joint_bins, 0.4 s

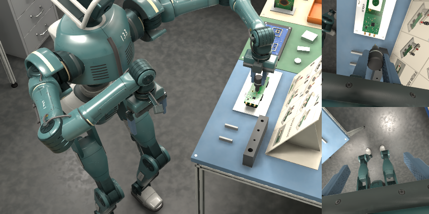R joints 101 27 -71 100 -75 112 -102, 408 -85 1193, 0 0 -100, 0 -100 0, 110. L joints 92 70 -88 98 -89 94 -38, 447 395 1045, 0 0 -100, 91 41 0, 27. Torso joints 449. Base. Camera 1255 -684 2427, -52 40 -75, 66 74 -6

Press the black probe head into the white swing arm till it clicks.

128 128 128 128 128 128 128 255 128 172 135 138 128 135 95 43 128 128 128 128
